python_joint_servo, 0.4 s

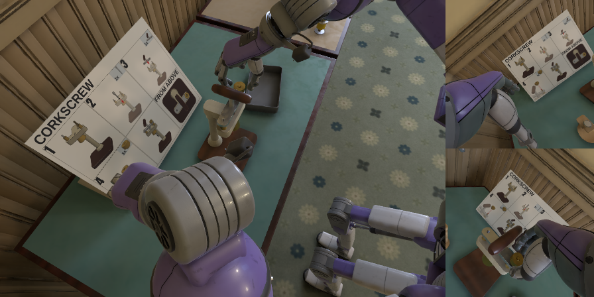R joints 141 36 -88 107 -102 74 -128, 552 -41 242, 0 0 -100, 93 37 0, 34, tips 15 22 125, 24 71 125, 6 71 125, -10 40 65. L joints 104 48 -23 109 60 -115 33, 530 275 297, 0 0 -100, -100 0 0, 96, tips 15 12 123, 21 -106 124, 4 -106 125, -13 -107 122. Torso joints 305. Camera 375 329 702, 25 -40 -88, -87 -48 -3
right.servo_j([2.465, 0.635, -1.535, 1.860, -1.783, 1.286, -2.234])
right.gripper.move(0.034)
right.move_thumb(0.015, 0.022, 0.125)
right.move_index(0.024, 0.071, 0.125)
right.move_middle(0.006, 0.071, 0.125)
right.move_ring(-0.010, 0.040, 0.065)
left.servo_j([1.822, 0.830, -0.410, 1.902, 1.049, -2.010, 0.578])
left.gripper.move(0.096)
left.move_thumb(0.015, 0.012, 0.123)
left.move_index(0.021, -0.106, 0.124)
left.move_middle(0.004, -0.106, 0.125)
left.move_ring(-0.013, -0.107, 0.122)
torso.move(0.305)

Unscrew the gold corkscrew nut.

right.servo_j([2.532, 0.555, -1.593, 1.867, -1.847, 1.442, -1.868])
right.move_index(0.024, 0.072, 0.125)
right.move_middle(0.006, 0.070, 0.125)
right.move_ring(-0.010, 0.040, 0.066)
left.servo_j([1.834, 0.828, -0.410, 1.898, 1.051, -2.016, 0.576])
torso.move(0.302)
